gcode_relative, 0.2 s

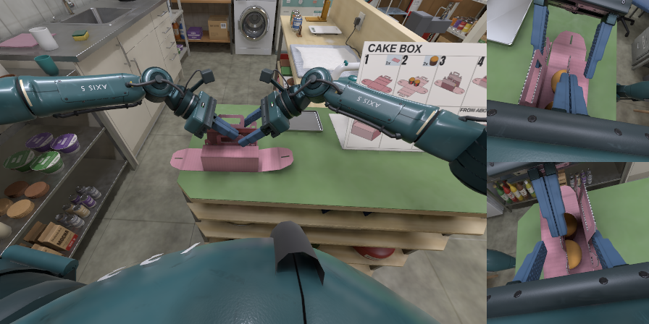R 504 94 983, -13 75 -65, 99 17 0, 67. L 490 122 986, 14 -76 -64, -98 -17 0, 0. Base. Head 12 49. Camera 105 15 1332, 64 13 -76, 20 -98 0

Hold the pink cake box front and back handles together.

T1 G91 G1 X-3.3 Y-1.3 Z-1.0 A0.0 B0.0 C0.0 S62.5
T2 G91 G1 X0.0 Y0.0 Z0.0 A0.0 B0.0 C0.0 S0.2
